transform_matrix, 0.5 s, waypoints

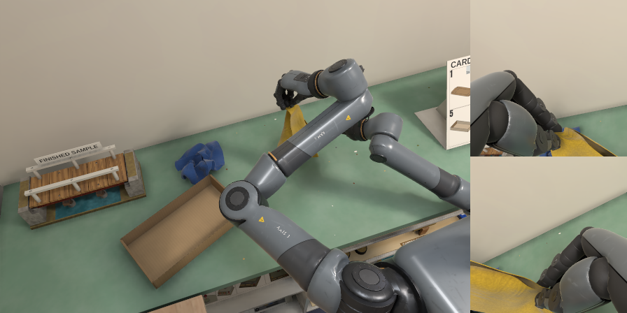R 601 -1 159, 21 87 -44, 89 -36 -29, 0, tips 17 38 125, 24 52 125, 6 50 126, -13 47 121. L 609 80 329, 23 11 -97, -88 -41 -25, 0, tips 16 -40 124, 24 -52 125, 6 -48 125, -13 -47 121. Camera -50 464 1027, 60 -19 -77, -38 -92 -7
right matrix: 0.412 0.887 0.209 0.601 0.333 -0.360 0.872 -0.001 0.848 -0.290 -0.444 0.159; gripper: 0.000; thumb: 0.017 0.038 0.125; index: 0.024 0.052 0.125; middle: 0.006 0.050 0.126; ring: -0.013 0.047 0.121
left matrix: 0.420 -0.878 0.228 0.609 -0.907 -0.405 0.112 0.080 -0.006 -0.254 -0.967 0.329; gripper: 0.000; thumb: 0.016 -0.040 0.124; index: 0.024 -0.052 0.125; middle: 0.006 -0.048 0.125; ring: -0.013 -0.047 0.121

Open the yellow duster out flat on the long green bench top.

right matrix: 0.412 0.887 0.209 0.590 0.333 -0.359 0.872 0.006 0.848 -0.290 -0.443 0.151; thumb: 0.019 0.058 0.117; index: 0.023 0.040 0.121; middle: 0.006 0.043 0.122; ring: -0.013 0.048 0.121
left matrix: 0.421 -0.878 0.228 0.609 -0.907 -0.406 0.112 0.080 -0.005 -0.254 -0.967 0.329; thumb: 0.019 -0.058 0.117; index: 0.023 -0.040 0.121; middle: 0.006 -0.043 0.122; ring: -0.012 -0.047 0.120
